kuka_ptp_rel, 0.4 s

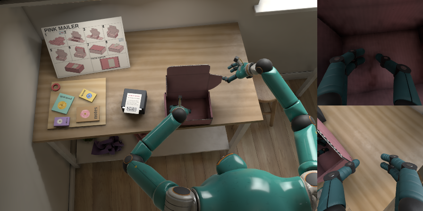R joints 65 30 -28 69 62 -75 74, 655 -93 965, 40 45 -80, 75 -66 0, 49, tips 0 -34 146, 12 33 147, -12 32 147. L joints 44 42 -44 101 34 -72 132, 547 162 825, 53 -11 -84, -21 -98 0, 24, tips 0 21 145, 12 -20 147, -12 -19 146. Torso joints 487. Base. Camera -128 297 2286, 44 -2 -90, -9 -100 -3

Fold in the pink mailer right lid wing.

R: PTP_REL {A1 1.04, A2 -0.52, A3 0.01, A4 -2.02, A5 0.33, A6 0.11, A7 -1.53}
R: GRIP(49.7)
L: PTP_REL {A1 -0.42, A2 -0.71, A3 -0.34, A4 -1.48, A5 -0.84, A6 1.23, A7 -0.33}
L: GRIP(25.0)
